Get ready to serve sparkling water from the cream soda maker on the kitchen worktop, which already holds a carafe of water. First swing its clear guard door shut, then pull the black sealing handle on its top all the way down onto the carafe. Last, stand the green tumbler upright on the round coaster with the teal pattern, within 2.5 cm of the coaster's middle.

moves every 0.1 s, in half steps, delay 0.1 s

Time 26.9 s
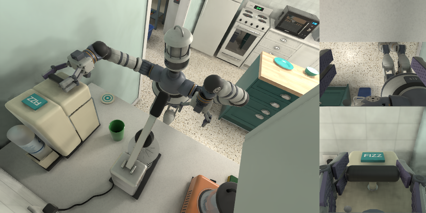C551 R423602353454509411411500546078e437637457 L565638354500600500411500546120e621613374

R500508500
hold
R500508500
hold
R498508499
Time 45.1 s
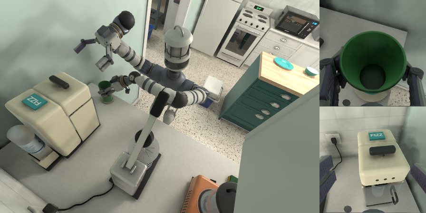C551 R446590373447541426419500558119e452615456 L444670412422562508510500600072e550635378

hold
L500504500
hold
hold
L500504500
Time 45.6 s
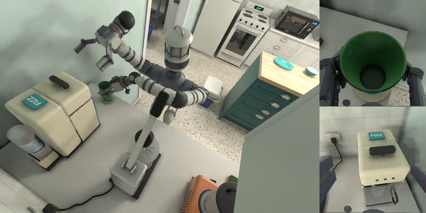C551 R446590373447541426419500558119e452615456 L444671412421561508510500600072e550635378

hold
L500500500
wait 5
L500500500500500500540
L500500500500500500540
L500500500500500500540
L500500500500500500540
L500500500500500500540
L500500500500500500540
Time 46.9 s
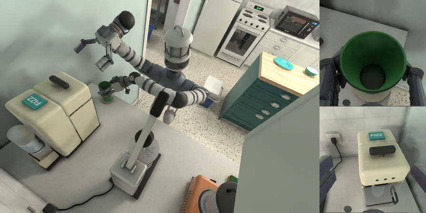C551 R446590373447541426419500558119e452615456 L444671412422561508510500600077e550635378

L500500500498500499524
hold
hold
hold
hold
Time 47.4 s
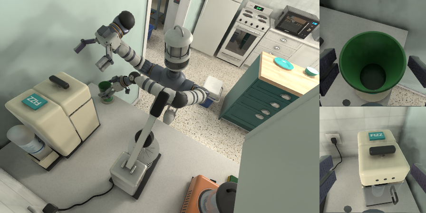C551 R446590373447541426419500558119e452615456 L444671412422562507510500600115e549635378

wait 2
L503498499
L506496499
L511490498
L518486498
L527480499
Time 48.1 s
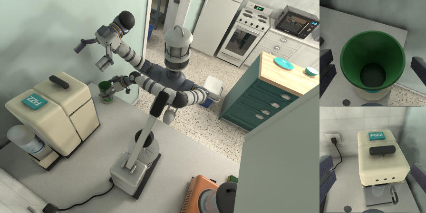C551 R446590373447541426419500558119e452615456 L445670412422562508510500600120e550634377

L534474498
L539470494
L543468492500500500500
L547466490
L551464488e544484476
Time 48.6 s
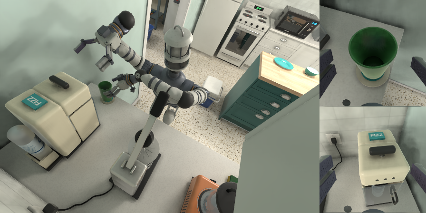C551 R446590373447541426419500558119e452615456 L453664411421561507510500600120e557630374

L553462484
L554464480501496498500
L554468475501494498500
L553472470501492498500
L552476464500490500500e554490480
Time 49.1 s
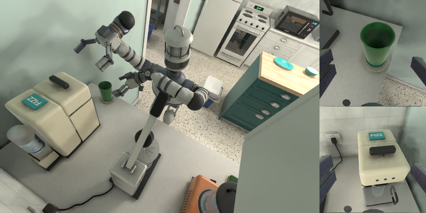C551 R446590373447541426419500558119e451615456 L465656407421561506507500600120e568625369

L548482462500490500500e548496481
L545486460498492499500
L540488459499494497500
L534490462
L529494466501496498500
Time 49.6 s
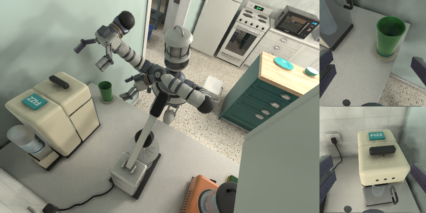C551 R446590373447541426419500558119e452615456 L476651399421561500501500600120e580623365

L522498474
L515500481
L507500490
hold
hold
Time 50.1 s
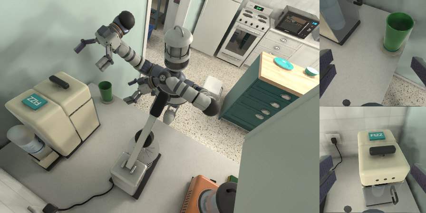C551 R446590373447541426419500558119e452615456 L481650393421561499499500600120e586624363

hold
hold
hold
hold
hold
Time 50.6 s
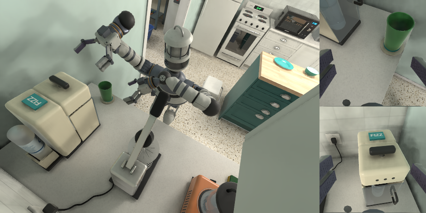C551 R446590373447541426419500558119e452615456 L481650393421562499499500600120e586624363

hold
hold
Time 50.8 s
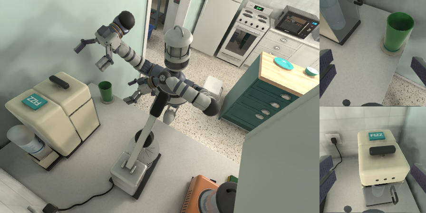C551 R446590373447541426419500558119e452615456 L481650393421562499499500600120e586624363

hold
hold
hold
hold
hold
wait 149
done
